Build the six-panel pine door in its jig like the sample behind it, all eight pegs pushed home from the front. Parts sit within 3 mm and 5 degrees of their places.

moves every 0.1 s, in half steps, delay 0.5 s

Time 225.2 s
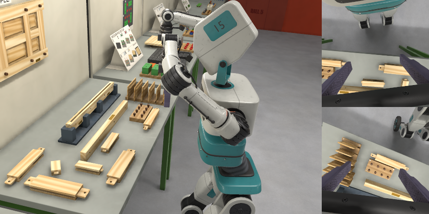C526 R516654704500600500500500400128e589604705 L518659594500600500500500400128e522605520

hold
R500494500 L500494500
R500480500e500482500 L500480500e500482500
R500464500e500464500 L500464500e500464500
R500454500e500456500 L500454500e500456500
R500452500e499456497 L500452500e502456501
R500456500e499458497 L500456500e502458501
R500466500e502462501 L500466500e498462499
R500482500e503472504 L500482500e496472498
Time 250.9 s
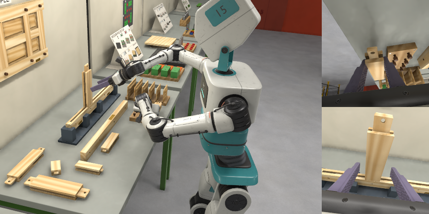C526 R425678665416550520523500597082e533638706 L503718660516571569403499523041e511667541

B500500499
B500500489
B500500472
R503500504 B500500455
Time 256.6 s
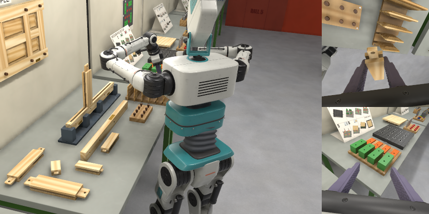C526 R541678795474550583595500530082e632638724 L510679717525593526485477596041e447631643

L389462500496508541500
L390464498495506543500
L389466500493506542500
L389466500493508544500e503476490
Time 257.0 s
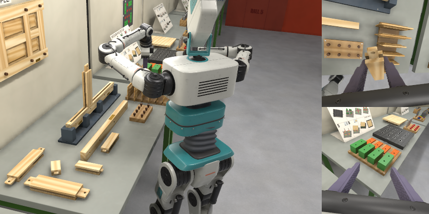C526 R541678795474550583595500530082e632638724 L486670717497596526498474596041e446622639

L387470499491506543500e501478489
L391474501490506540500e501486494
L399482503489504537500e500494496
L416490505492504532500
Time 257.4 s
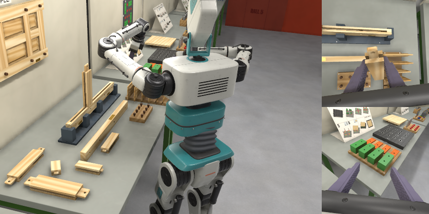C526 R541678795474550582595500530082e632638724 L461662716469592524512479597041e446615636

L452494504495502518500
hold
L500500500
hold
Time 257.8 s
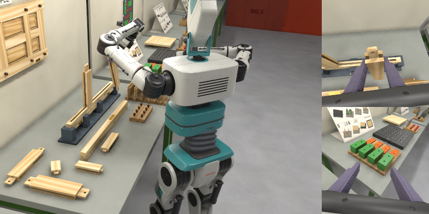C526 R541678795474550583595500530082e632638724 L437656716442579519522492597041e447611634

hold
hold
L503508499502500501500
L504518497
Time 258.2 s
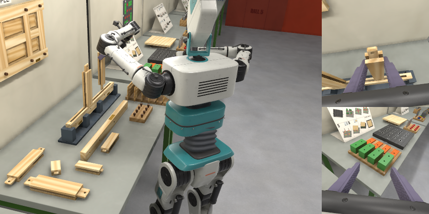C526 R541678795474550582595500530082e632638724 L425654716432571517523500597041e447611634

L502520496
L501520498
L500526500
L500534500
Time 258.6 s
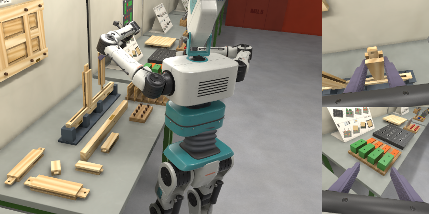C526 R541678795474550582595500530082e632638724 L425655716431571517524499597041e446611634

L500534500
L500528500
L500516500
hold
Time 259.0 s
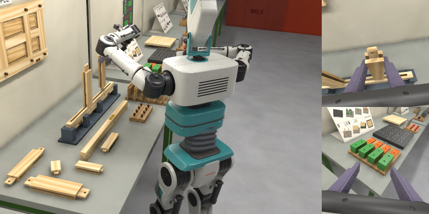C526 R541678795474550582595500530082e632638724 L425659716431571517524499597041e445613634

hold
hold
L500506500500500500522
hold
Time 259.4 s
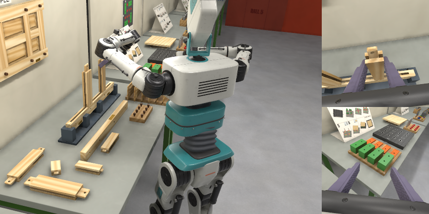C526 R541678795474550582595500530082e632638724 L425666716431570517524499597041e444616634

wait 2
L499504502
hold
L515484497
L540458489
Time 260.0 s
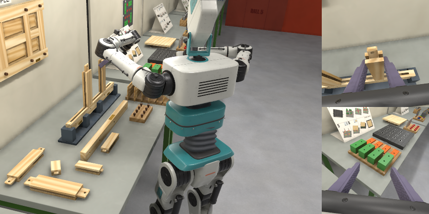C526 R541678795474550583595500530082e632638724 L426666716431570517524499597041e444616635

L555450470e509464491
L552462441e495464470
L532484415e481462447
L508506400e470472429
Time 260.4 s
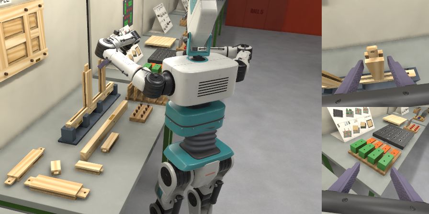C526 R541678795474550582595500530082e632638724 L425666716431570517523499597063e444616635

L490518392500496496500e464478415
L479526391502492492500e461492409
L473530393507488488500e459512403
L471534394508482484500
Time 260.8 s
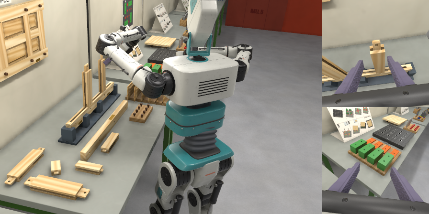C526 R541678795474550582595500530082e632638724 L437657707431570518524499597063e444608628

L467534396511480483500
L463534399511478483500
L463536399512476482500
L463538401512476482500
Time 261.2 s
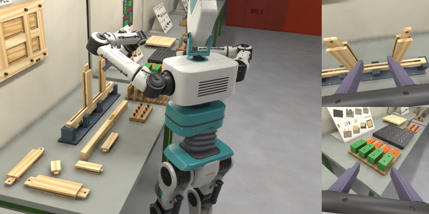C526 R541678795474550582595500530082e632638724 L435660687432571518522496597063e437605614

L460538401510476481500
L459538403510474481500
L457536407510474481505
L457538407509474482500
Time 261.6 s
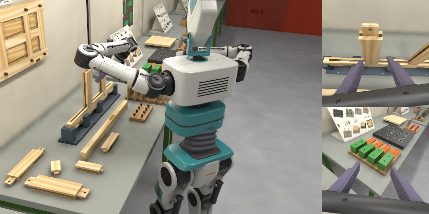C526 R541678795474550582595500530082e632638724 L428667664438577516508486599063e429614590

L455538406509472482513
L454540407509470482500
L453540409509470482500e555560436
L453540409508470481500e551554452
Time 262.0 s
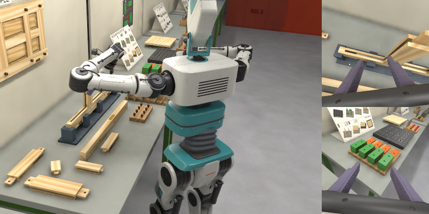C526 R541678795474550582595500530082e632638724 L420676642448584514487476596063e430631563

L452540411505468482500e545546463
L450542412505468482500e538532471
L450542412505468482500e530522478
L449542414505468482500e522516485
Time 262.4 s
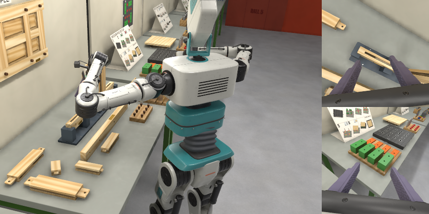C526 R541678795474550582595500530082e632638724 L410684622458590511464472589076e441647543

L448542415504468484500e513510493
L448544415501466485500e503502499
L446546419500466484500e494494503
L445546421500466484500e485492510
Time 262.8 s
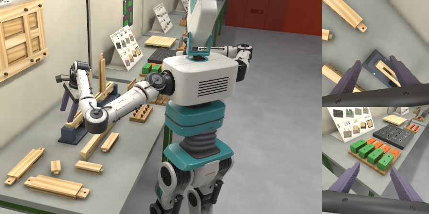C526 R541678795474550582595500530082e632638724 L399693602469595508440474576076e451657534

L441548423500466484500
L438552428499466486500
L441552437496470486500
L446548448495474488500
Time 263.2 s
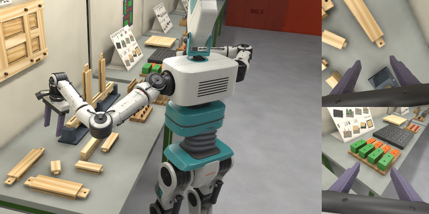C526 R541678795474550582595500530082e632638724 L388703583481598505420481558076e454660532

L458532464497480494500
L477512483
hold
hold
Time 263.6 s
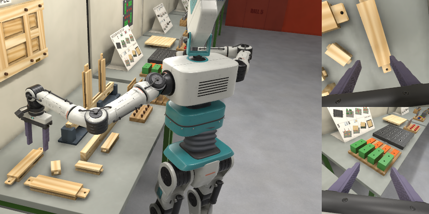C526 R541678795474550582595500530082e632638724 L376714565494600503407493535076e449656536

hold
hold
L499520502
L502542501e495508504
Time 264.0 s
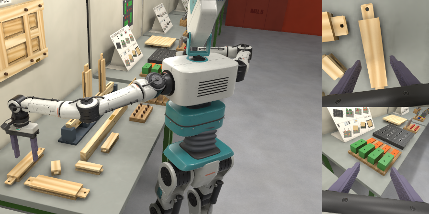C526 R541678795474550582595500530082e632638724 L368722557501600501402501521076e441650543

L502544501
L500536500
L500520500
hold
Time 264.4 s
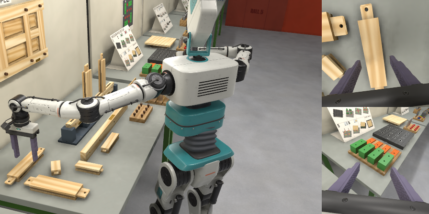C526 R541678795474550582595500530082e632638724 L368722557500600500402500521076e441650543

L500500500500498500500
L500500500500498500460
L500500500500500500460
L500500500500500500460
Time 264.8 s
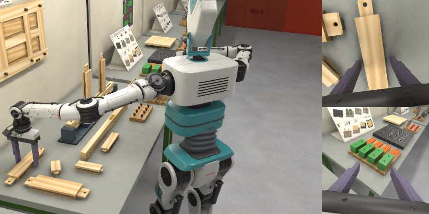C526 R541678795474550582595500530082e632638724 L368731557500600500402500521076e441651544

hold
L500500500500500500460
L500500500500500500490
L500496500500500500490
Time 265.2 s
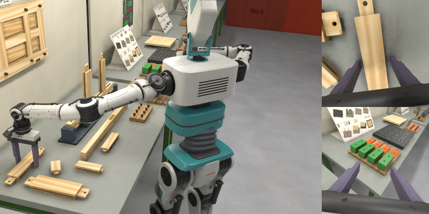C526 R541678795474550583595500530082e632638724 L368731557500600500402500521076e441651544

L500480500500500500490
L500460500
L500450500
L500448500
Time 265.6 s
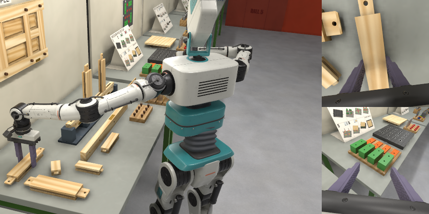C526 R541678795474550582595500530082e632638724 L368731557500600500402500521052e441651544

L500468500
L502490501
hold
hold
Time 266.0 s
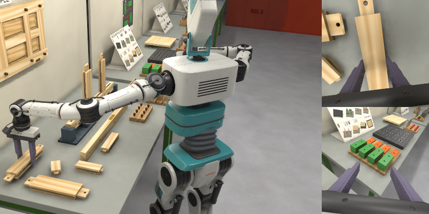C526 R541678795474550583595500530082e632638724 L368725557500600500402500521052e441651543

L523472512
L545444526
L558430536
L563430543
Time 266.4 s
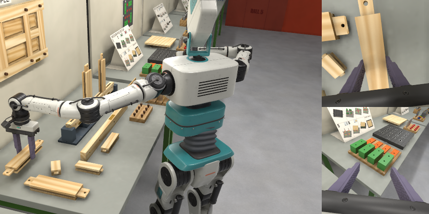C526 R541678795474550583595500530082e632638724 L368720557500600500402500521052e442650542

L566432551e517496482
L565436557e510480485
L565440564501502498500e503468490
L562444570500504500500e502466492
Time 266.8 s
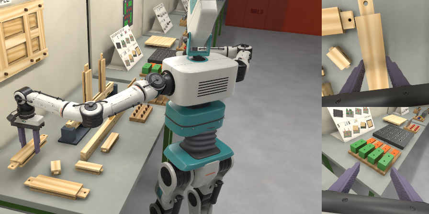C526 R541678795474550583595500530082e632638724 L376710562499600500402499521052e447653537

L560448575502508505500e496470500
L558450579502512508500
L556454582503516511500
L552456585503518515500
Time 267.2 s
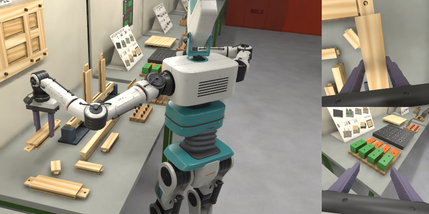C526 R541678795474550583595500530082e632638724 L388697573499600500402499521052e449652534

L551458586504520518500
L549460590504520518500
L547464591501522519500
L544466592500522521500
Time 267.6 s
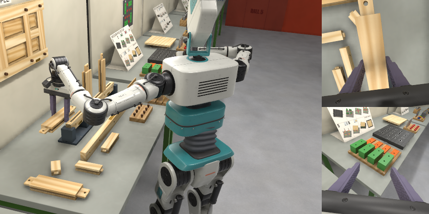C526 R541678795474550583595500530082e632638724 L402685591491600501405491529052e448646534

L543468593499524522500
L543470593498524524500
L539470596497524526500
L538472598497524526500e461460599
